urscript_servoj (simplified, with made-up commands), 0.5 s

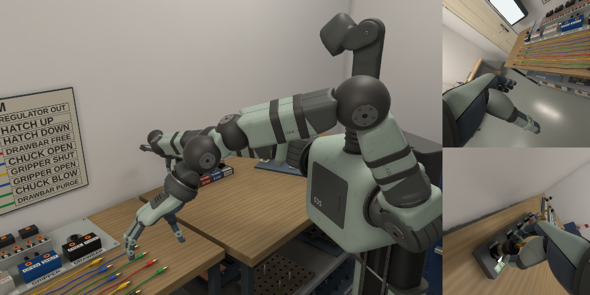R joints 98 39 -28 28 44 -72 60, 376 -704 950, 0 1 -100, -81 -58 -1, 32, tips 12 16 105, 20 61 105, 6 60 105, -8 36 48. L joints 153 1 31 91 32 -25 0, 570 73 1155, 0 0 -100, -100 0 0, 81, tips 13 10 103, 18 -89 104, 3 -89 105, -11 -90 102. Torso joints 743. Base. Camera 644 697 1579, -30 -89 -35, -94 33 -3
right: servoj([1.7020, 0.6722, -0.4819, 0.4898, 0.7728, -1.2517, 1.0396])
right: rq_move(155)
right: set_thumb([0.012, 0.016, 0.105])
right: set_index([0.020, 0.061, 0.105])
right: set_middle([0.006, 0.060, 0.105])
right: set_ring([-0.008, 0.036, 0.048])
left: servoj([2.6763, 0.0160, 0.5486, 1.5906, 0.5503, -0.4425, -0.0042])
left: rq_move(0)
left: set_thumb([0.013, 0.010, 0.103])
left: set_index([0.018, -0.089, 0.104])
left: set_middle([0.003, -0.089, 0.105])
left: set_ring([-0.011, -0.090, 0.102])
set_torso([0.743])
set_base([0.000, 0.000, 0.0000])

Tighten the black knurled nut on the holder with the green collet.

right: servoj([1.7497, 0.6702, -0.4405, 0.5547, 0.8142, -1.1518, 0.9614])
right: rq_move(124)
right: set_thumb([0.013, 0.011, 0.105])
right: set_index([0.020, 0.066, 0.105])
right: set_middle([0.006, 0.066, 0.105])
right: set_ring([-0.008, 0.034, 0.054])
left: servoj([2.6770, 0.0165, 0.5485, 1.5918, 0.5502, -0.4420, -0.0041])
set_base([0.000, 0.000, -0.0002])
